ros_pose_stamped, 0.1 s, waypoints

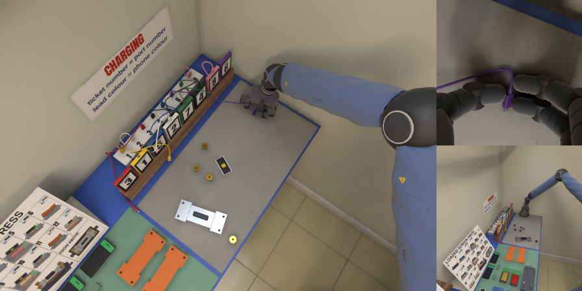R 162 -1126 826, 12 -6 -99, -86 49 -13, 7, tips 0 -16 159, 15 14 160, -15 14 160. Base. Camera 427 -610 1880, -8 -35 -94, -98 19 1
pose: {position: {x: 0.1616, y: -1.1262, z: 0.8262}, orientation: {x: -0.504, y: 0.861, z: -0.055, w: 0.035}}
gripper: {position: 0.0072}
thumb: {thumb_x: 0.0000, thumb_y: -0.0158, thumb_z: 0.1589}
index: {index_x: 0.0152, index_y: 0.0139, index_z: 0.1601}
middle: {middle_x: -0.0152, middle_y: 0.0138, middle_z: 0.1603}
base: {forward: 0.0000, left: 0.0000, turn_left: 0.000}

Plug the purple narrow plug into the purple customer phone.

pose: {position: {x: 0.1619, y: -1.1263, z: 0.8254}, orientation: {x: -0.498, y: 0.865, z: -0.054, w: 0.033}}
gripper: {position: 0.0053}
thumb: {thumb_x: 0.0000, thumb_y: -0.0176, thumb_z: 0.1590}
index: {index_x: 0.0152, index_y: 0.0076, index_z: 0.1602}
middle: {middle_x: -0.0152, middle_y: 0.0134, middle_z: 0.1593}
base: {forward: 0.0001, left: 0.0001, turn_left: 0.001}
